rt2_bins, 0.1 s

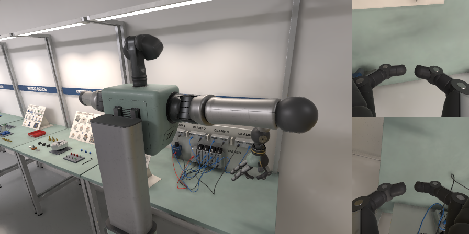R 253 -466 221, 7 3 -100, -35 94 0, 12, tips 0 -16 129, 23 102 129, 0 14 131, -23 103 129. L 456 412 206, 7 -4 -100, 32 95 -2, 12, tips 0 15 129, 23 -102 129, 0 -14 130, -23 -101 131. Base. Camera -587 -534 793, 83 47 -31, 48 -87 -5

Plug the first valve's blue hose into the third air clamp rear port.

0 128 128 128 128 128 128 232 128 128 128 128 128 128 128 128 128 128 128 128 128 134 127 129 128 127 231 128 128 128 128 128 128 128 128 128 128 128 128 128 128 128
